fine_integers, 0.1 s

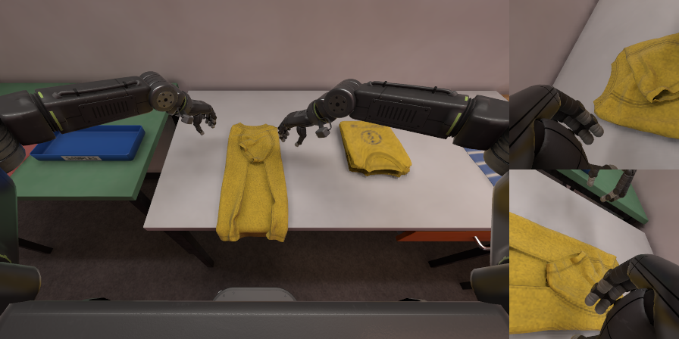R 552 -109 940, -1 0 -100, 53 85 0, 30, tips 13 18 104, 18 60 105, 3 61 105, -11 61 102, -23 63 92. L 607 155 940, 1 0 -100, -79 62 0, 30, tips 13 -18 105, 17 -60 106, 4 -61 105, -11 -61 102, -23 -63 92. Base. Head 0 54. Camera 127 0 1385, 58 0 -82, 0 -100 0
55188,-10900,94021,-8621,-30115,16,3024,1273,1779,10415,1763,6040,10508,326,6087,10482,-1085,6084,10237,-2339,6285,9183,60711,15538,94024,-13707,28200,8,2980,1279,-1818,10479,1736,-6027,10571,358,-6090,10528,-1067,-6126,10237,-2335,-6282,9163,0,0,0,17,9497

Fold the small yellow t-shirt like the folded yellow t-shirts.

60133,-10990,93340,-10346,-29670,110,3032,1269,1772,10448,1765,6034,10510,328,6093,10479,-1083,6090,10234,-2340,6264,9194,62850,14165,93236,-12719,28672,9,2981,1270,-1822,10482,1739,-6021,10573,361,-6073,10523,-1067,-6080,10219,-2334,-6216,9164,13,-4,1,19,9492
